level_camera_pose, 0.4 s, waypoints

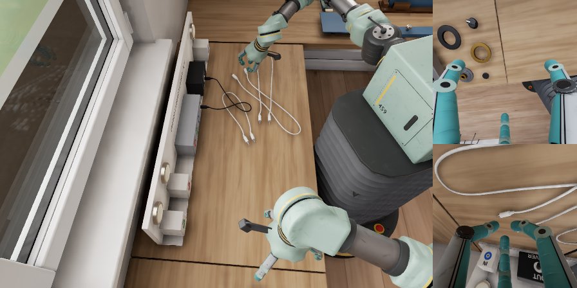R 99 919 953, -28 92 29, -65 4 -76, 24, tips 0 -20 147, 17 10 147, -18 10 147. L 120 699 136, 0 100 0, -29 0 96, 142, tips 0 82 147, 71 -41 147, -71 -41 147. Base. Camera 1690, -4 86 51, 100 4 0
R525730488472592529435504424024t500500500i500500500m500500500 L530675284500600500471500596142t500500500i500500500m500500500 B500500500

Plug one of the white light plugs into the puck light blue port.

R525731489481592534425509435007t500509500i493495500m508495500
